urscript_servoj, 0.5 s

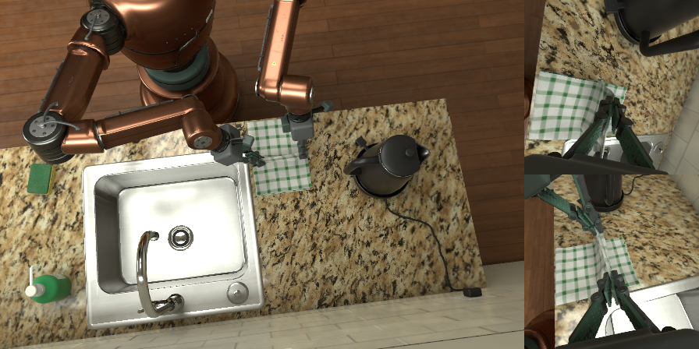R joints 104 86 -85 122 89 -54 15, 667 -244 1021, 49 27 -83, 69 -70 18, 2. L joints 123 21 -96 64 110 -65 112, 755 -141 1020, 31 -19 -93, 66 -66 35, 2. Torso joints 286. Camera 852 -467 2238, -12 16 -98, 79 62 0
servoj([1.8184, 1.5086, -1.4855, 2.1362, 1.5563, -0.9508, 0.2647]) # right
rq_move(251) # right
servoj([2.1418, 0.3742, -1.6669, 1.1221, 1.9181, -1.1277, 1.9605]) # left
rq_move(251) # left
set_torso([0.286])

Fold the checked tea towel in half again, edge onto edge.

servoj([1.6820, 1.5066, -1.5273, 2.0800, 1.4653, -0.7899, 0.2033]) # right
rq_move(254) # right
servoj([2.0822, 0.2295, -1.7397, 0.9831, 1.8546, -1.0652, 1.9773]) # left
rq_move(255) # left
